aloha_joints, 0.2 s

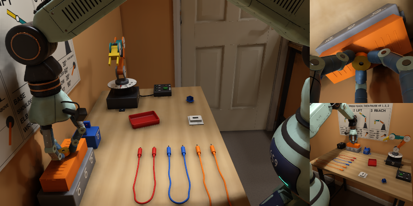R joints -5 43 67 -1 61 -25, 607 56 105, 0 0 -100, 87 50 0, 21, tips 0 -19 146, 16 9 145, -17 9 146. Torso joints 265. Base. Camera 371 509 433, 3 -90 -43, -100 0 -6
[-0.088, 0.758, 1.173, -0.010, 1.065, -0.431, 0.15, 0.000, -0.019, 0.146, 0.016, 0.009, 0.145, -0.017, 0.009, 0.146, 0.265, 0.000, 0.000, 0.000]

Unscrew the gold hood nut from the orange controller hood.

[-0.088, 0.758, 1.173, -0.010, 1.065, -0.432, 0.04, 0.000, -0.006, 0.140, 0.003, 0.001, 0.138, -0.001, 0.001, 0.138, 0.265, 0.000, 0.000, 0.000]
